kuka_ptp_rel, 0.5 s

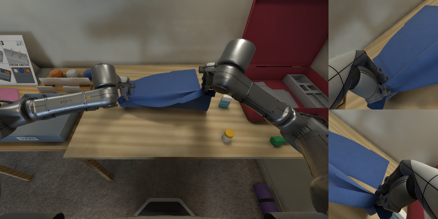R joints 43 43 -36 131 35 -106 63, 594 -182 995, 0 0 -100, 100 0 0, 0, tips 16 38 135, 26 53 135, 7 55 138, -11 51 132. L joints 51 55 -62 124 33 -81 78, 619 183 910, 0 0 -100, -100 0 0, 0, tips 16 -38 135, 25 -53 135, 5 -55 136, -11 -52 132. Torso joints 710. Base. Head 0 50. Camera 132 0 1404, 63 0 -77, 0 -100 0

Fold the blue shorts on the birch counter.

R: PTP_REL {A1 4.18, A2 0.49, A3 -1.27, A4 -6.28, A5 2.14, A6 3.52, A7 -1.25}
R: GRIP(0.0)
L: PTP_REL {A1 1.25, A2 -0.63, A3 0.46, A4 -2.35, A5 1.34, A6 0.72, A7 -1.36}
